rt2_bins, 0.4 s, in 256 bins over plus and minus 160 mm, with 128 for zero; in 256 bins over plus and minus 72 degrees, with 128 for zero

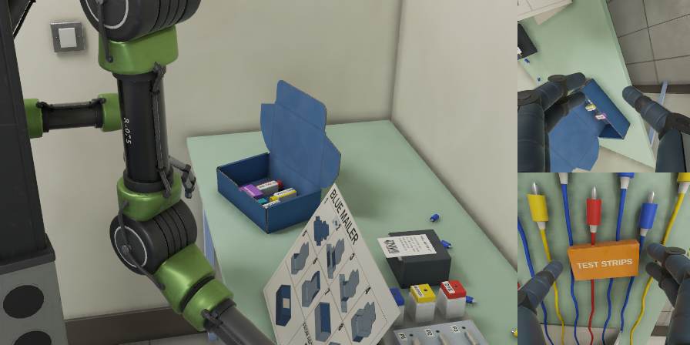R 277 -491 23, 0 0 -100, -100 10 0, 92, tips 0 -55 146, 12 54 147, -12 54 147. L 269 229 199, 53 -12 -84, -61 63 -48, 40, tips 0 29 145, 12 -28 146, -12 -27 146. Base. Camera -203 -1137 1043, 39 79 -48, 90 -44 0

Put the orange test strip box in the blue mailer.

0 128 128 127 128 128 128 95 128 133 128 128 123 128 128 122 128 128 128 128 128 128 128 174 128 128 128 128 128 128 128 128 128 128 128 128
